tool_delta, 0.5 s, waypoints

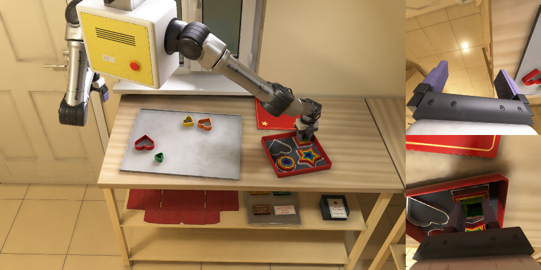R 476 1277 1331, 0 100 0, 98 0 22, 35. L -513 1171 1507, 0 100 0, 92 0 -40, 94. Base. Camera 1319, 0 69 72, 100 0 0

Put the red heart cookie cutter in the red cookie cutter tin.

R500500499500500500515 L500500500 B500500500
